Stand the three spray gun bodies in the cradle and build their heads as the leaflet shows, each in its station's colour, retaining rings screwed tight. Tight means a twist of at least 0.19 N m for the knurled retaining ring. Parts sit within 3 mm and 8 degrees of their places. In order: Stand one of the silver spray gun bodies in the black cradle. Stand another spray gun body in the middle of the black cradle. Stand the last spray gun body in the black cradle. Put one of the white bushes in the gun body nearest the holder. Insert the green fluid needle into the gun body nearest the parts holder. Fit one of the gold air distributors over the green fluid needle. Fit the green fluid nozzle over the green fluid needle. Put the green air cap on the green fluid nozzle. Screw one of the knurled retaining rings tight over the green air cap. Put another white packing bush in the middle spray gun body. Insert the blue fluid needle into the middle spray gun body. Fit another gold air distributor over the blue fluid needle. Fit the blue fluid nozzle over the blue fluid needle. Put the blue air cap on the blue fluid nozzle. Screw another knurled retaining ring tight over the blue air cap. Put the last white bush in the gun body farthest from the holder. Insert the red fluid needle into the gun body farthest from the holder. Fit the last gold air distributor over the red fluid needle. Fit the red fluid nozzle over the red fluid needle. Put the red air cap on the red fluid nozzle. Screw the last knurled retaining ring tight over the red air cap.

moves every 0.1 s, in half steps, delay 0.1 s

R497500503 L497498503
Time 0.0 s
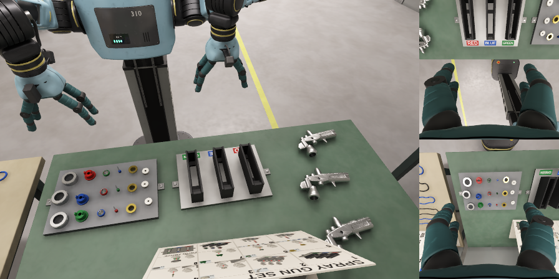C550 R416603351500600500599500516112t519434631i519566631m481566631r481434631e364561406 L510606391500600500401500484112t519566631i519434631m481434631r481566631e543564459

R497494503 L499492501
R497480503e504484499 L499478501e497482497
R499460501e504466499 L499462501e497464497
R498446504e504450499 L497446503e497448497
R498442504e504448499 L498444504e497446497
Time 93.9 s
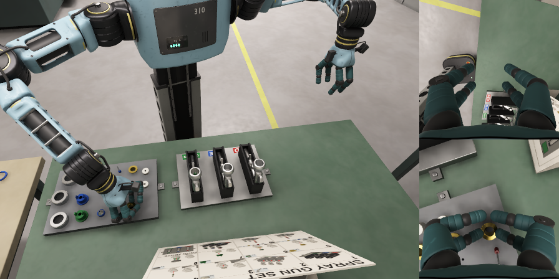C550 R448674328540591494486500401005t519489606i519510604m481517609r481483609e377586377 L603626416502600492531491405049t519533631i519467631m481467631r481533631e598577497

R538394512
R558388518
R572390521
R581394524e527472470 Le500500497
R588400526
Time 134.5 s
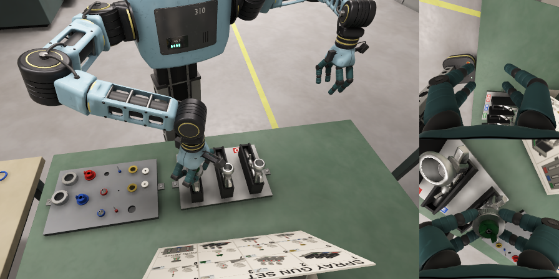C550 R492649342500600500439500421027t519478609i519521609m481521609r481479609e418577356 L603626416502600492531491405049t519533631i519467631m481467631r481533631e598577497

R497500500500634500500
R497500500500634500500
R497500500500634500500e503494500
R497500500500634500500
R497500500500634500500
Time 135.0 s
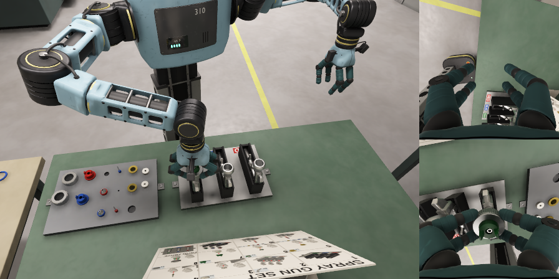C550 R492649342500600500401500510027t519478609i519521609m481521609r481479609e418577356 L603626416502600492531491405049t519533631i519467631m481467631r481533631e598578497

R497500500500634500500
R497500500500634500500
R497500500500634500500e503494500
R497500500500634500500
R499500501500634500500
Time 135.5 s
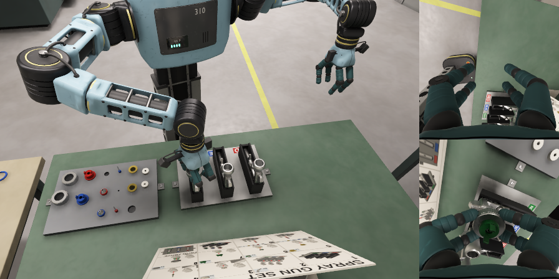C550 R492649342500600500456500590027t519478609i519521609m481521609r481479609e418576356 L603626416502600492531491405049t519533631i519467631m481467631r481533631e598578497

R497500503500634500500
R496500501500634500500e503496500
R496500501501634499500
R497500500501634499500
R497500500501636499500e506492500
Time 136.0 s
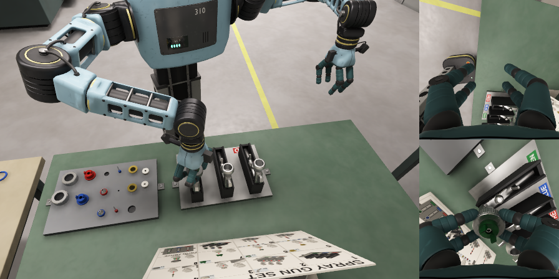C550 R492649342500600500553500585027t519478609i519521609m481521609r481479609e418575356 L603626416502600492531491405049t519533631i519467631m481467631r481533631e598577497

R497500500500634500500
R497500500500628500500
R496500501500590500500
hold
hold
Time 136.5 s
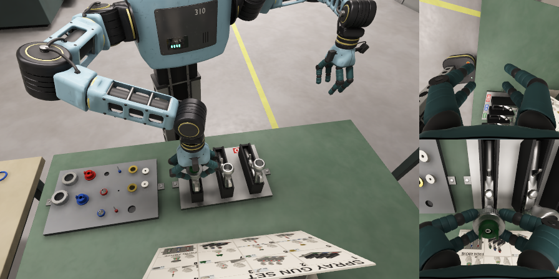C550 R492649342500600499599500513027t519478609i519521609m481521609r481479609e419574356 L603626416502600492531491405049t519533631i519467631m481467631r481533631e598578497

hold
hold
R499500501500502500500t500503499i500494497m500494498r500507497
Rt500501499i500498499m500498499r500502499
Rt500499500i500501500m500501500r500499500
Rt500497500i500503500m500503500r500497500
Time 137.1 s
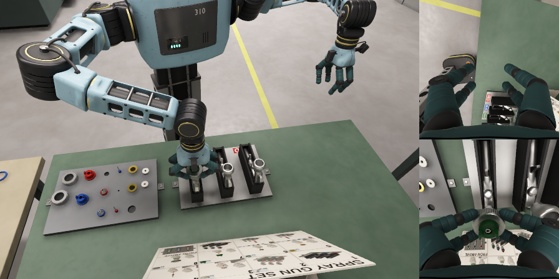C550 R492649342500600500600500510028t519477609i519521610m481522610r481478610e419574356 L603626416502600492531491405049t519533631i519467631m481467631r481533631e598578497

R496500501t500496501i500504500m500504500r500496500
R496500501500494500500t500495503i500506502m500506502r500494502
R496500501500458500500t500496503i500506503m500505503
R499498501500416500500t500498501i500503502m500503502r500497502
R499498501500384500500m500501501r500499501
R499500501500374500500t500501499
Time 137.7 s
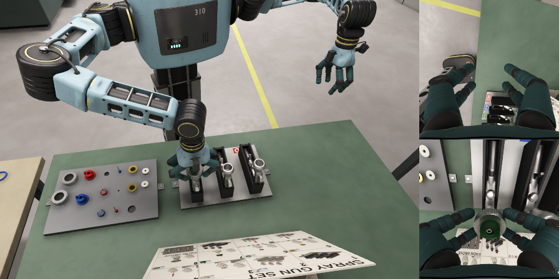C550 R492649342500600500595500531040t519472612i519528612m481528612r481473612e419574356 L603626416502600492531491405049t519533631i519467631m481467631r481533631e598578497

R496500501500372500500
R497500500500372500500e500500500
R497498500500370500500
R499498501500370500500
R499498501500370500500
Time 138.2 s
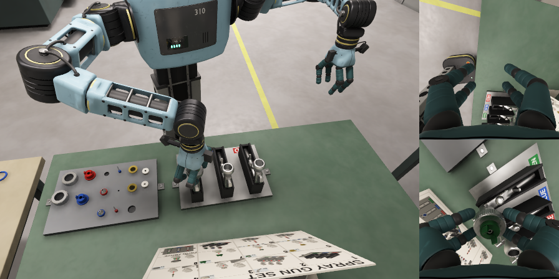C550 R492650342500600500529500596039t519473611i519528612m481528612r481472612e419575356 L603626416502600492531491405049t519533631i519467631m481467631r481533631e598578497

R497500503500372500500
R496500501500372500500
R497500503499372499500
R499498501499370499500e500500500
R499498501500370500500
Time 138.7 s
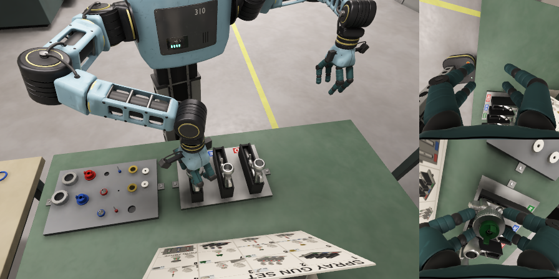C550 R492649342500600500437500578039t519473611i519528612m481528612r481472612e418577356 L603626416502600492531491405049t519533631i519467631m481467631r481533631e598578497

R497498500500370500500
R499500501500372500500
R496500501501372499500
R496500501501372499500e500500500
R496500501500370500500
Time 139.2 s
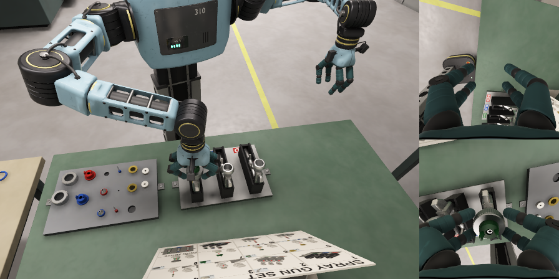C550 R492649342500600500400500491039t519473611i519528612m481528612r481472612e419577356 L603626416502600492531491405049t519533631i519467631m481467631r481533631e598578497

R499498501499370499500
R499498501499370499500
R499498501500372500500
R496500501500372500500
R496500501500372500500
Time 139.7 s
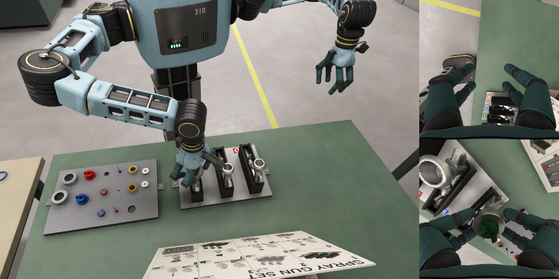C550 R492649342500600500452500412039t519473611i519528612m481528612r481472612e418578356 L603626416502600492531491405049t519533631i519467631m481467631r481533631e598577497

R496500501501372499500e500500500
R499500501500370500500
R499498501500370500500
R499500501500378500500
R499500501500414500500
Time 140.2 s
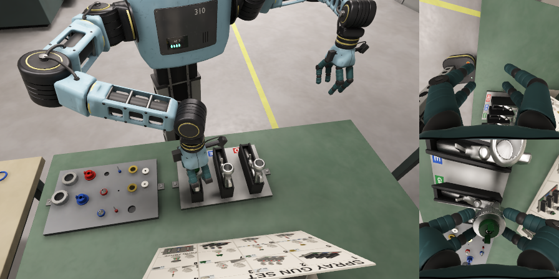C550 R492649342500600500545500411039t519473611i519528612m481528612r481472612e418578356 L603626416502600492531491405049t519533631i519467631m481467631r481533631e598577497

hold
hold
hold
hold
R496498501t500503498i500497497m500497497r500503497
R496498501500502500500i500492497m500492497r500508497
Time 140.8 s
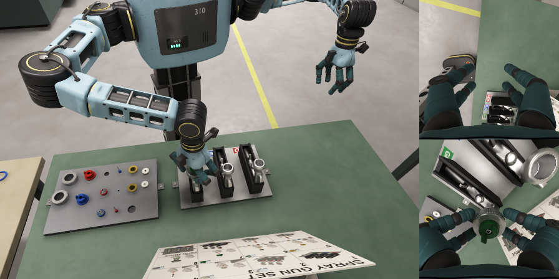C550 R492650342500600500575500434039t519473611i519528612m481528612r481472612e418579356 L603626416502600492531491405049t519533631i519467631m481467631r481533631e598577497

Rt500503498i500495498
Rt500503499i500501500m500497499r500503499
Rt500505499i500502500r500498500
R499498501500508500500t500501499i500496498m500497498r500503498
R499500501500544500500t500502498i500491495m500492496r500508496
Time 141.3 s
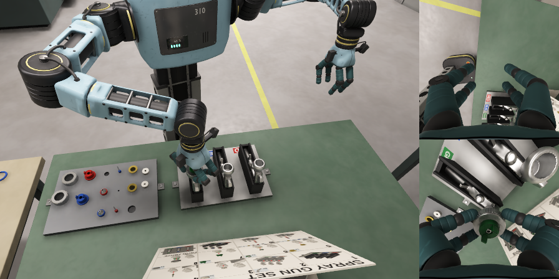C550 R492649342499600500574500433032t519478609i519525610m481523610r481476610e418579356 L603626416502600492531491405049t519533631i519467631m481467631r481533631e598577497

R499500501500584500500t500503498i500489495m500491495r500509496e503494500
R499498501500614500500i500492496m500492496
R497498503499626499500t500504498i500492496m500492496r500508496
R496498501499628499500m500491495r500509495
R496498501499628499500t500505497i500491495r500510494
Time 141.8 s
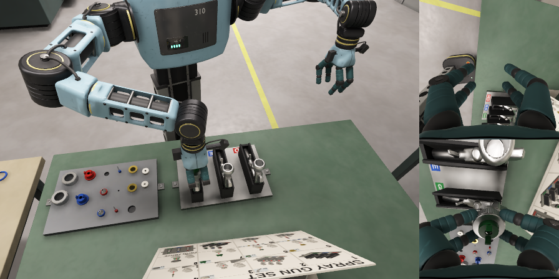C550 R492650342499600500515500401029t519477609i519522609m481521609r481478609e419578356 L603626416502600492531491405049t519533631i519467631m481467631r481533631e598578497

R497498503500628500500m500490495r500510495e503494500
R499498501500630500500
R499498501500630500500
R497498500500628500500
R497498500500628500500
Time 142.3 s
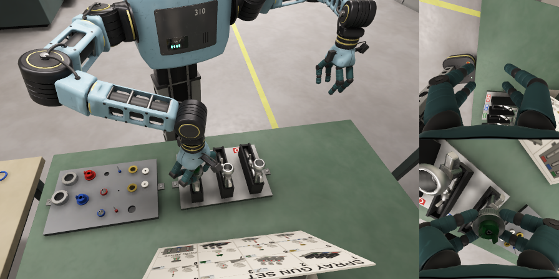C550 R492650342500600501427500432028t519478608i519522609m481521609r481478609e419577356 L603626416502600492531491405049t519533631i519467631m481467631r481533631e598578497

R497498500500628500500
R499498501500628500500
R497498503499628501500e503492500
R496498501499630501500
R496498501499630501500
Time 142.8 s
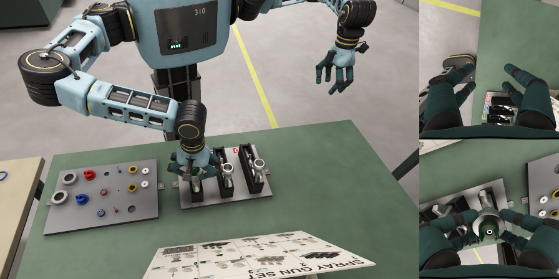C550 R492650342500600501402500522028t519478608i519522609m481521609r481478609e418577356 L603626416502600492531491405049t519533631i519467631m481467631r481533631e598578497

R497498500500628500500
R497498500500628500500
R497498500500628500500e503494500
R496498501500628500500
R497498503500628500500
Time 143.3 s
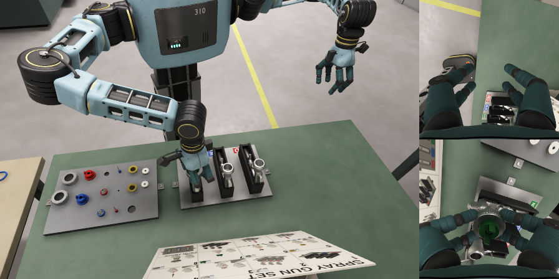C550 R492650342500600500463500593028t519478608i519522609m481521609r481478609e418577356 L603626416502600492531491405049t519533631i519467631m481467631r481533631e598578497

R496498501500628500500
R496498501500628500500
R496498501500622500500e506490500
R497498503501586501500
R497498503501544501500
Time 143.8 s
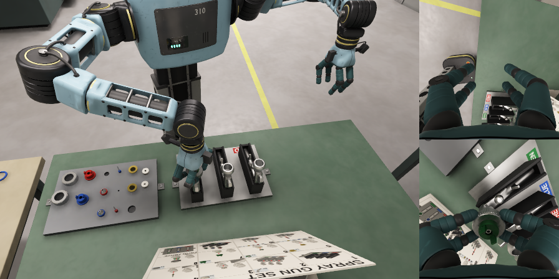C550 R492650342501600500553500584028t519478608i519522609m481521609r481478609e418576356 L603626416502600492531491405049t519533631i519467631m481467631r481533631e598577497

hold
Rt500503499i500494497m500494496r500507496
R496498501500500500500
Rt500502499i500495498m500495497r500506497
R497498503500502500500t500501499i500498499m500498499r500502499
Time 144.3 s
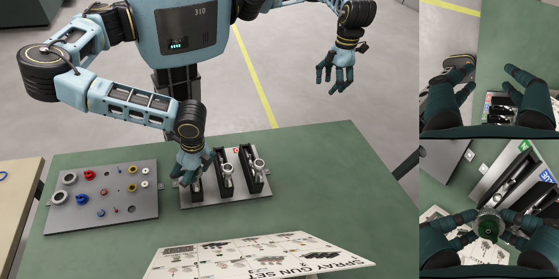C550 R492650342500600500563500578029t519477609i519522609m481521609r481478609e419575356 L603626416502600492531491405049t519533631i519467631m481467631r481533631e598578497

Rt500499500i500501500m500501500r500499500
R499498501500502500500t500498500i500503500m500503500r500497500
Rt500498502i500504501m500504501r500497501
Rt500496504i500505503m500506503r500496503
R496500501500494500500
